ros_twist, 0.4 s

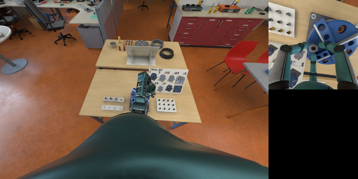R 501 -178 207, 0 0 -100, 43 90 0, 37, tips 0 -26 152, 23 13 152, -23 13 153. Camera 99 -6 962, 52 -5 -85, -9 -100 0

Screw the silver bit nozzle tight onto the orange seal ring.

twist: {linear: {x: 0.000, y: 0.000, z: -0.002}, angular: {x: 0.00, y: 0.01, z: 0.69}}
gripper: {position: 0.039}
thumb: {thumb_x: 0.000, thumb_y: 0.000, thumb_z: 0.000}
index: {index_x: -0.002, index_y: -0.001, index_z: 0.003}
middle: {middle_x: 0.000, middle_y: 0.000, middle_z: 0.000}
